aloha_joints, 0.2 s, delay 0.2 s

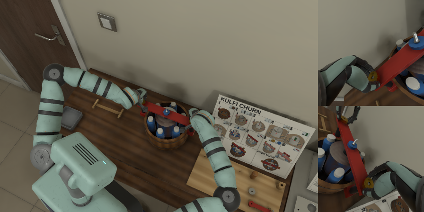R joints 92 54 -68 90 104 -68 33, 592 -87 205, -1 -1 -100, 72 69 -1, 22, tips 10 21 104, 19 56 105, 3 56 104. L joints 123 61 -109 114 95 -80 124, 535 161 205, -1 0 -100, -95 -32 0, 22, tips 13 -22 104, 18 -57 105, 3 -56 105. Torso joints 215. Base. Camera 64 -360 1352, 38 33 -86, 61 -79 -4
[2.152, 1.064, -1.909, 1.985, 1.656, -1.405, 2.169, 0.27, 0.013, -0.022, 0.104, 0.018, -0.057, 0.105, 0.003, -0.056, 0.105, 1.598, 0.943, -1.192, 1.576, 1.812, -1.186, 0.579, 0.28, 0.010, 0.021, 0.104, 0.019, 0.056, 0.105, 0.003, 0.056, 0.104, 0.215, 0.000, 0.000, 0.000]

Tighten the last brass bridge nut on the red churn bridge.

[1.909, 1.298, -1.684, 1.941, 1.739, -0.865, 0.782, 0.09, 0.014, -0.038, 0.099, 0.018, -0.047, 0.102, 0.004, -0.050, 0.103, 1.821, 0.857, -1.449, 1.673, 1.604, -1.550, 1.846, 0.10, 0.017, 0.034, 0.101, 0.017, 0.047, 0.102, 0.004, 0.054, 0.104, 0.214, 0.000, 0.000, 0.000]
